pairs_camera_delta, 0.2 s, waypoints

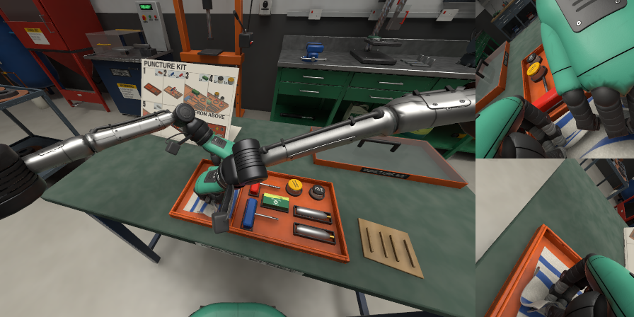R -60 120 442, 12 62 78, -94 -18 29, 0, tips 15 46 121, 20 57 125, 4 55 125, -13 52 122, -28 53 109. L -32 51 516, 9 73 67, -97 -9 23, 0, tips 16 -43 123, 22 -57 126, 4 -55 125, -13 -54 121, -28 -57 109. Base. Head 0 34. Camera 1266, 0 -72 -69

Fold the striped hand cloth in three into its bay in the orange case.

R: position x=-2 y=+1 z=+1 rotation rx=+0.1 ry=-3.1 rz=+3.4 thumb thumb_x=+2 thumb_y=+3 thumb_z=-1 index index_x=+0 index_y=-6 index_z=-2 middle middle_x=+0 middle_y=-1 middle_z=-1 ring ring_x=+0 ring_y=+3 ring_z=-1 little little_x=+0 little_y=+3 little_z=+1 | L: position x=-2 y=-1 z=+1 rotation rx=+0.9 ry=-2.8 rz=+3.0 grip=+12 thumb thumb_x=-2 thumb_y=+12 thumb_z=+2 index index_x=-1 index_y=-1 index_z=-2 middle middle_x=+0 middle_y=-5 middle_z=+0 ring ring_x=+0 ring_y=-4 ring_z=+0 little little_x=+0 little_y=-4 little_z=+0 | base forward=+0 left=+0 turn_left=+0.0 | head pan=+0.0 tilt=-0.1
